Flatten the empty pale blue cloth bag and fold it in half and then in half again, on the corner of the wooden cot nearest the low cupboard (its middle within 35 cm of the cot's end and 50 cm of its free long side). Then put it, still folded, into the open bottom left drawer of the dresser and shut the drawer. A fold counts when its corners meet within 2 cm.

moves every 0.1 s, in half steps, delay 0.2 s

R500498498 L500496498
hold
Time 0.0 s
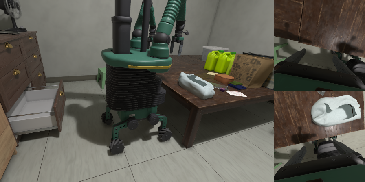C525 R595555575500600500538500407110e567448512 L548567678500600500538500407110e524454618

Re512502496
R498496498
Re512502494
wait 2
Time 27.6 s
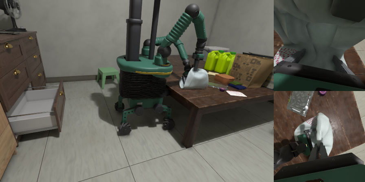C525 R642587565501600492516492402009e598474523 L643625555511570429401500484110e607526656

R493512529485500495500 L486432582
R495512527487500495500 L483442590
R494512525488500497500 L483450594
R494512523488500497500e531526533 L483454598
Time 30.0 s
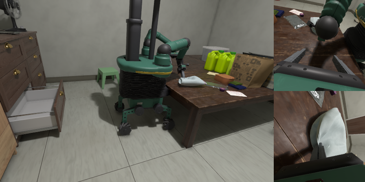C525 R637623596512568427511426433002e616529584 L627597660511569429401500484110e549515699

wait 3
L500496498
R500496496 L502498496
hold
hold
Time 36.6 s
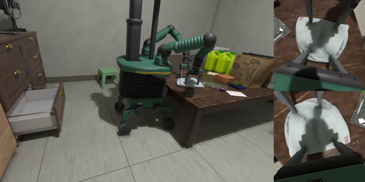C525 R645625563499600507600501506110e625516495 L640624600502591459400500494080e596506662

R498504498 L499430494
L506418479
L514432460
L518464438
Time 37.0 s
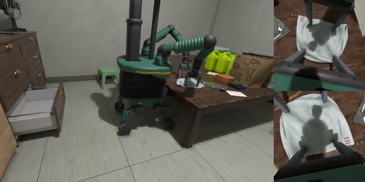C525 R645626563500600507600500506110e626517495 L640616599503591460400500494110e592500661

L517496426
L512526435
L506548453
L502560476
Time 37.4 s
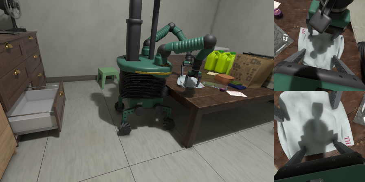C525 R645626563500600507600500506110e626517495 L643611586502592460400500495110e597500652

L499560490
L500544498
L498526500
L498510502
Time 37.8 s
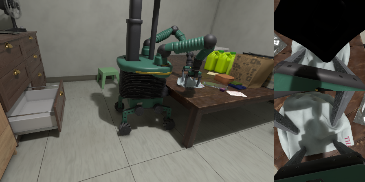C525 R645626563500600507600500506110e626517495 L644624581502591460400499495110e603507648

L498504502
hold
hold
R498502500496500500500 L498458500
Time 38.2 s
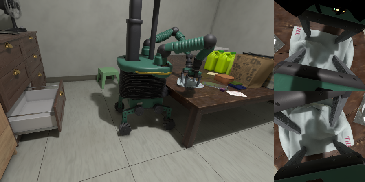C525 R645626563500600507600500506110e626517495 L644625581502591459400500494110e603508648

R498500500492500501500 L498410500
R498498498490500501500 L500384500
R498496498492502501500 L499390508498500500460
R494496499494508501500 L502422542491502495460
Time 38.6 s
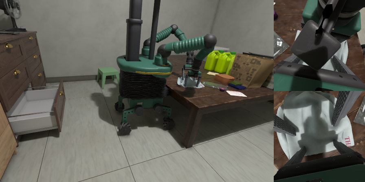C525 R645626563500600503600500506110e627516498 L644611581503591460400500494110e597499649

R489496495498514500500 L504458580485502489460
R487496495500516500500 L506476600481502488460
R489496495500516500500 L506480604479502486471
R489498495498518500500 L506480602479504486500
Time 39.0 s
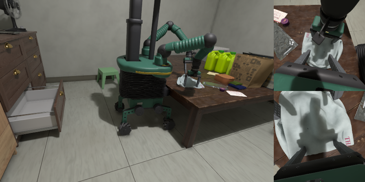C525 R643626562500600501600500498110e627515499 L645600594508587452400506495058e587496664

R487498493500518500500e498500496 L506480600479504488500
R485498493500520500500e497500492 L504484586483502490500
R483498494500524500500e497500494 L502486566487502491500
R481498494500530500500 L499492536
